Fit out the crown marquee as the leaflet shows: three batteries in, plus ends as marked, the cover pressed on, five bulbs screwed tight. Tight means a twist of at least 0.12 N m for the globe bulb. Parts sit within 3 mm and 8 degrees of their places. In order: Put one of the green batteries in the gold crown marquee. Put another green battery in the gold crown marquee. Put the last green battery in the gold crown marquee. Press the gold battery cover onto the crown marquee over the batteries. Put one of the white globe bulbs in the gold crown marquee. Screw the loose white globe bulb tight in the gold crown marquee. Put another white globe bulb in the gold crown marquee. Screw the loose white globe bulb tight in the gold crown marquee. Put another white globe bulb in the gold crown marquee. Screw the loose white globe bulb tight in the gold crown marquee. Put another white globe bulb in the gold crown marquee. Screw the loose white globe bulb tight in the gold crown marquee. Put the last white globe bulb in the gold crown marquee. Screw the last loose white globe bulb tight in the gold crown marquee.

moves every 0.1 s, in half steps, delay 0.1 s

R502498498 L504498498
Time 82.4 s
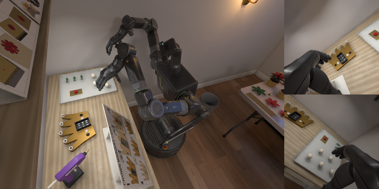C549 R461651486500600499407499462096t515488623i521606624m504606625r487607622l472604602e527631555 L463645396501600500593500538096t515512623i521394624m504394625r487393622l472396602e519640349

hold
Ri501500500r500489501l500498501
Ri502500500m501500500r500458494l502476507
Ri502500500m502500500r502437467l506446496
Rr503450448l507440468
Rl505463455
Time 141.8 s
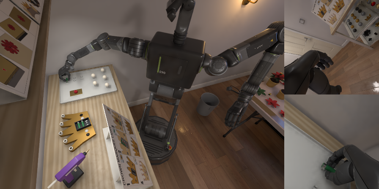C549 R350719478498600499406497466012t515533625i524559626m507561626r490540566l479539560e442636495 L646684362514589457585511551060t515491624i521416625m504416625r488415622l473416611e673572420

Rt500506498i499496498m499495498r500500499l500500499
Rt501511496i498493497m499492497r500500497l500500498
Rt501515495i498491497m499492497l501500497
Rt501512497i499493498m500494498r500500497
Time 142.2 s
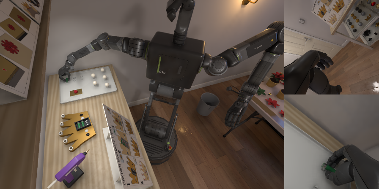C549 R350719478498600499406497466010t515534624i524558625m506559625r490540564l479539558e442637495 L646684362514589457585511551060t515491624i521416625m504416625r488415622l473416611e673572420

Rt501509497i499494498m500495498r500500497l501501497
Rr500500497
Rr500500497l500500498
Rr500500497l500500498
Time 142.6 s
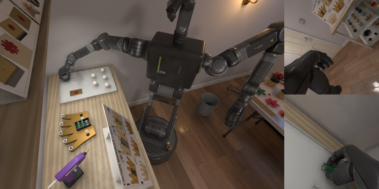C549 R350719478498600499406497466010t515534624i524558625m507559625r490540560l479540554e442637495 L646684362514589457585511551060t515491624i521416625m504416625r488415622l473416611e673572420

hold
R502494498r500501498l500501498
R504478498
R505456493
R512432482500494500500r499501499l500501499
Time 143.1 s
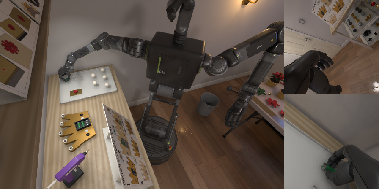C549 R351717478498600499406498466010t515534624i524558625m507559625r491541558l479541552e443633497 L646684362514589457585511551060t515491624i521416625m504416625r488415622l473416611e673572420

R520418467500484500500t501510497i499494498
R536422447500464500500t501511497i499493498m499495498
R550432431500446500500t501513497m499494498r500501499
R557448424500436500500t501514496i498492497m499493497
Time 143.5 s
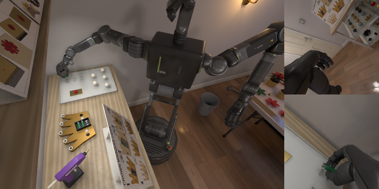C549 R356702470498600499414497450010t515534624i524558625m506559625r490541557l478541551e447625503 L646684362514589457585511551060t515491624i521416625m504416625r488415622l473416611e673572420

R556460420500432500500r500502499
R552474421500430498500
R551482423500430498500
R547488426498430498500
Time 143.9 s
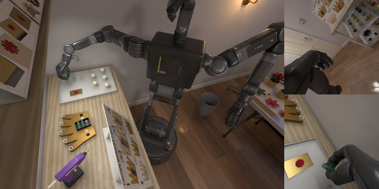C549 R369694453499600499452498412009t515534624i523558625m506559625r490543556l478541551e447628502 L646684362514589457585511551060t515491624i521416625m504416625r488415622l473416611e673572420

R544490430498430498500
R544492432500430500500
R543492438500432500500
R541492442500432498500
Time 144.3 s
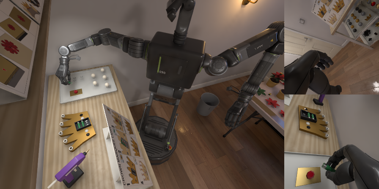C549 R376693441499600498494498400009t515534624i523558625m506559625r490543556l478541551e442630496 L646684362514589457585511551060t515491624i521416625m504416625r488415622l473416611e673572420

R537492443500432498500
R535492439500432500500
R536492437500432500500
R538496437502432500500
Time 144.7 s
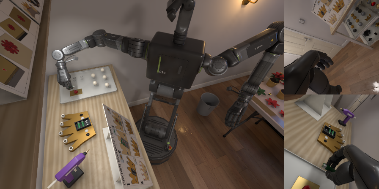C549 R385691427501600498548498412009t515534624i523558625m506559625r490543556l478541551e433627486 L646684362514589457585511551060t515491624i521416625m504416625r488415622l473416611e673572420

R541500438502432500500
R541498438500432500500
R539498439500434500500
R541500438500434500500
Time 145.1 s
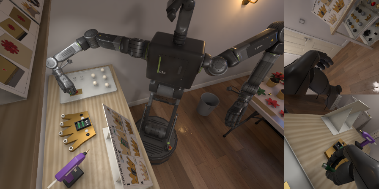C549 R393691414501600499584499446009t515534624i523558625m506559625r490543556l478541551e424620472 L646684362514589457585511551060t515491624i521416625m504416625r488415622l473416611e673572420

R544502436500432500500e472468419
R546502434502432500500e478484418 Le496500499
R547502427502432500500
R554508421500428498500
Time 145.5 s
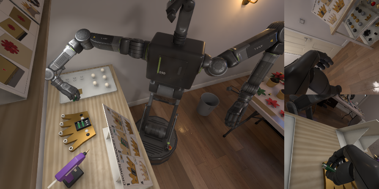C549 R400692404500600500599500483009t515534624i523558625m506559625r490543556l478541551e419615455 L646684361514589457585511551060t515491624i521416625m504416625r488415622l473416611e673572420

R558512414500428498500
R556520416500436500500
R559528412500440502500
R554542421500458502500
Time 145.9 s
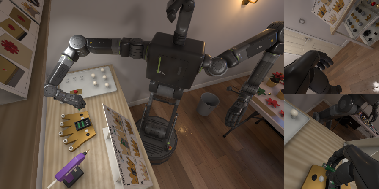C549 R412696386501600501594499533009t515534624i523558625m506559625r490543556l478541551e418616433 L646684362514589457585511551060t515491624i521416625m504416625r488415622l473416611e673572420

R544552436500478500500
R525554461e513522446
R510544481498498500500m500494498e510512465
R499524494498500500500e504506485
